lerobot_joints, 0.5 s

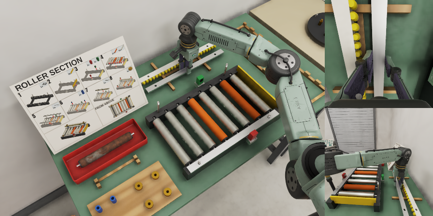R joints 34 104 -98 62 106 -90 116, 873 -40 882, 0 0 -100, -100 0 0, 25. Torso joints 619. Base. Camera 236 486 1815, 46 -29 -84, -55 -84 -2
{"j1.pos": 34.4, "j2.pos": 103.9, "j3.pos": -97.7, "j4.pos": 61.8, "j5.pos": 105.6, "j6.pos": -90.0, "j7.pos": 116.2, "grip.pos": 21, "t1.pos": 618.5, "forward.pos": 0.0, "left.pos": 0.0, "turn_left.pos": 0.0}

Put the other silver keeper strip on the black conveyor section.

{"j1.pos": 34.1, "j2.pos": 105.5, "j3.pos": -97.6, "j4.pos": 60.9, "j5.pos": 107.0, "j6.pos": -91.2, "j7.pos": 115.7, "grip.pos": 10, "t1.pos": 619.5, "forward.pos": 0.0, "left.pos": -0.1, "turn_left.pos": 0.0}
